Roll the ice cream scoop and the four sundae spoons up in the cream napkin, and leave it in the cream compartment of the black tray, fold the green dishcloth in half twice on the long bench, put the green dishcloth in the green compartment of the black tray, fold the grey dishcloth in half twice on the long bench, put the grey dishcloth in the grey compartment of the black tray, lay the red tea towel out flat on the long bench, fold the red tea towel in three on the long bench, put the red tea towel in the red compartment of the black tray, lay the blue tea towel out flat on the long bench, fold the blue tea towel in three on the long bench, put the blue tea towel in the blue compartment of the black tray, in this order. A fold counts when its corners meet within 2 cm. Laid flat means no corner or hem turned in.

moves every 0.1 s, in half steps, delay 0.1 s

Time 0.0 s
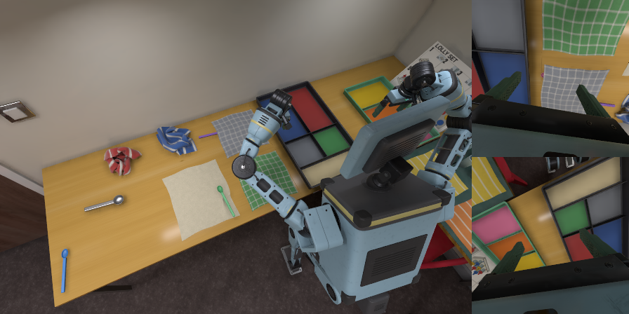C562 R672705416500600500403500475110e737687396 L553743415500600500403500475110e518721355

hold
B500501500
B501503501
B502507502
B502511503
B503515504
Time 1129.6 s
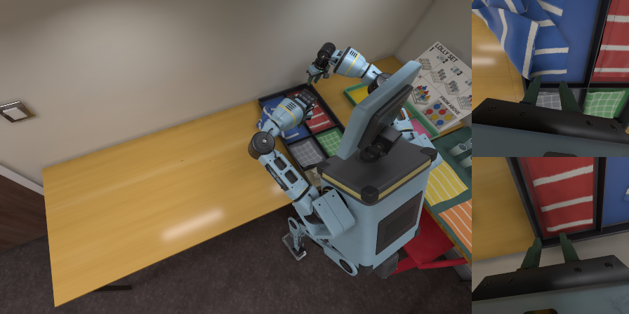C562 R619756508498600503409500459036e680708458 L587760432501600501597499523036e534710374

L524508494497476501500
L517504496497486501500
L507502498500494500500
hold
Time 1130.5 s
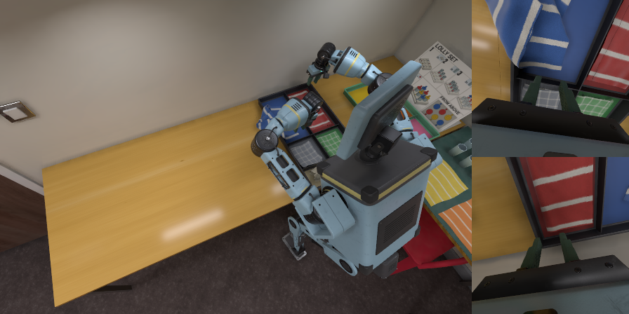C562 R619756508498600503409500459036e680708458 L593761430500600500591500541036e537709377

L507500503 B501505499
L511500504 B501507499
L514500508 B501509499
L514500508 B501510498
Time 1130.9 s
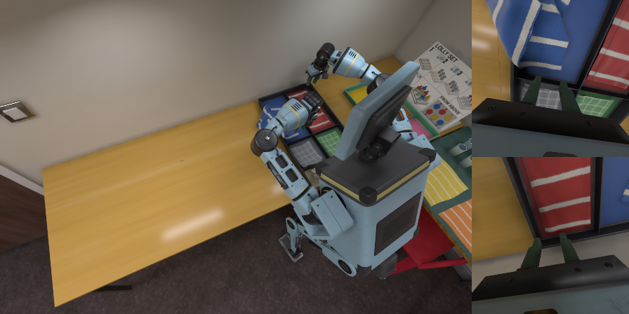C562 R618756507498600503409500459036e679708457 L593761430500600500591500540036e537709377

L517500507500498500500 B502511498
L521500508 B502513498
L522500511 B502514498
L522500509 B501515498
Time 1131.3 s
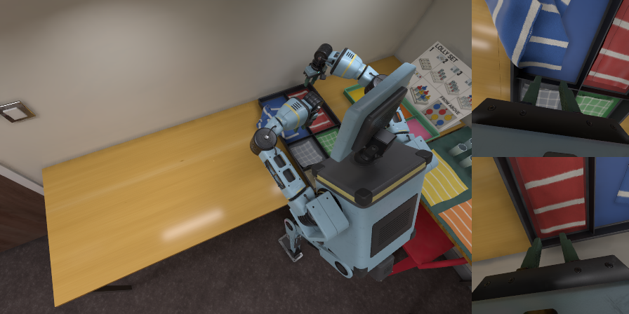C562 R614756505498600503408500460036e675708455 L593761430500600500591500541036e536709378

L524500509 B501515497
L526500510500498500500 B502515497
L525500512e524492511 B502516497
Re501492498 L525500512 B502516498
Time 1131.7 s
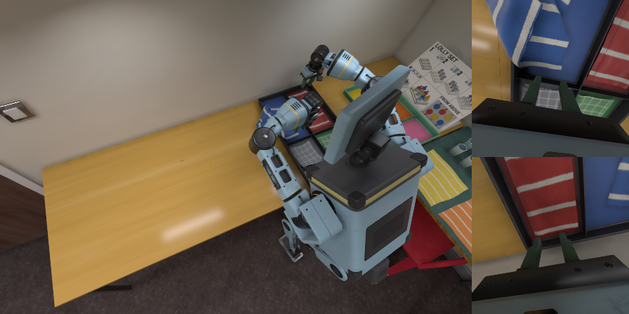C562 R610756502498600503408500461036e670708452 L593761430500600500591500541036e535709379

L524498509 B502516498
L526498510 B502516498
L524504511500498500500 B502515497
L522500511 B502514497
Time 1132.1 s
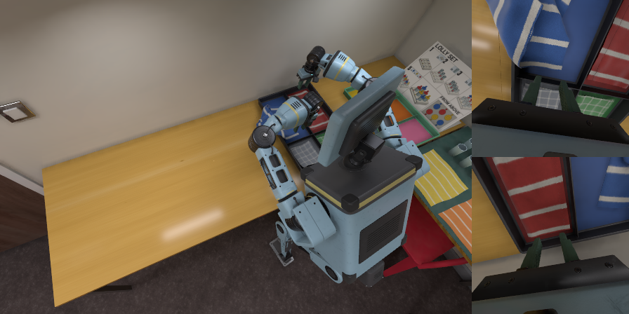C562 R604756500498600503408500461036e664707449 L593761430500600500592500540036e534708380

L522500509 B502513498
L521500508 B501512498
L517500507 B501511498
L514500508500498500500 B501510498
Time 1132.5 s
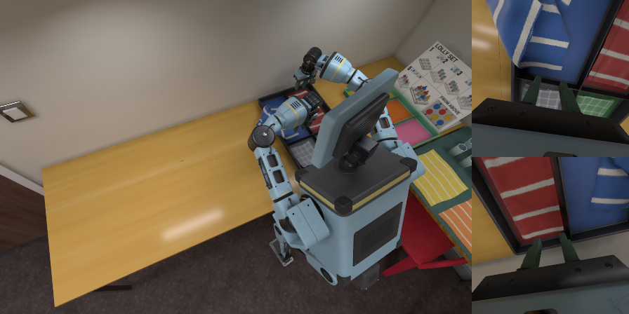C562 R600756498498600503408500462036e660707446 L593761430500600500591500540036e534708380

L512500507 B501508499
L511500504 B501507499
L507500503 B501505499
L504500501
